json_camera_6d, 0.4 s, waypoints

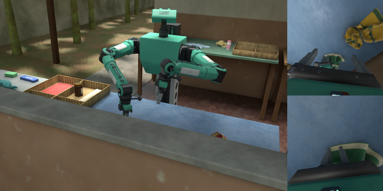R -116 155 1792, -2 91 41, 42 38 -82, 26. L 88 14 1669, -24 88 41, -2 42 -91, 110. Base. Camera 903, 2 -91 -41
{"right": {"position": [-0.116, 0.155, 1.792], "rotation": [0.909, -0.151, 0.388, 0.415, 0.385, -0.824], "gripper": 0.026}, "left": {"position": [0.088, 0.014, 1.669], "rotation": [0.971, 0.226, 0.079, -0.023, 0.417, -0.909], "gripper": 0.110}, "base": [0.000, 0.000, 0.000]}

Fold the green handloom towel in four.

{"right": {"position": [-0.116, 0.160, 1.793], "rotation": [0.909, -0.151, 0.388, 0.415, 0.385, -0.824], "gripper": 0.026}, "left": {"position": [0.089, 0.014, 1.669], "rotation": [0.971, 0.226, 0.079, -0.023, 0.417, -0.909], "gripper": 0.110}, "base": [0.000, 0.000, 0.000]}
